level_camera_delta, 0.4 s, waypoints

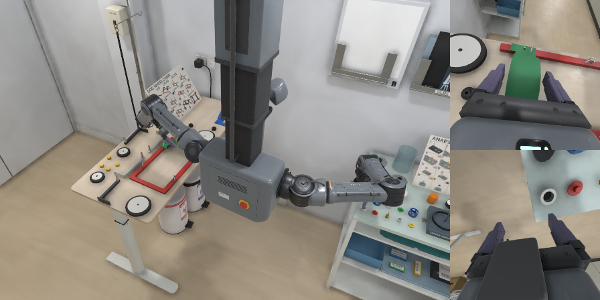R 667 1363 1139, 0 100 0, 87 0 -50, 94. L -284 1260 1521, 69 62 -37, -47 0 -88, 80. Base. Camera 2228, 0 66 75, 100 1 0

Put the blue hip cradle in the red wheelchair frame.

R500500500 L500493500500500500501 B500500500
